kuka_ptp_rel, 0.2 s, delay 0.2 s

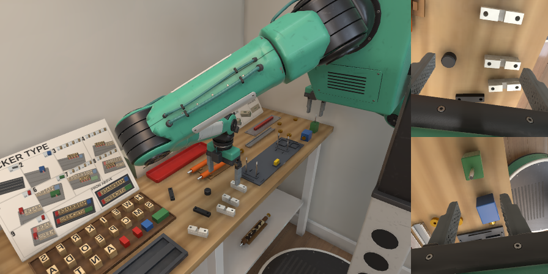R joints -19 15 23 120 22 -107 83, 316 -441 122, 0 1 -100, -100 8 0, 52. L joints 51 47 -98 117 48 -72 -11, 373 189 92, 0 -1 -100, -100 0 0, 110. Torso joints 851. Base. Camera -131 801 694, 60 -63 -49, -74 -67 -5

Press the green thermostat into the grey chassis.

R: PTP_REL {A1 0.18, A2 0.22, A3 0.24, A4 -0.53, A5 0.17, A6 0.18, A7 -0.30}
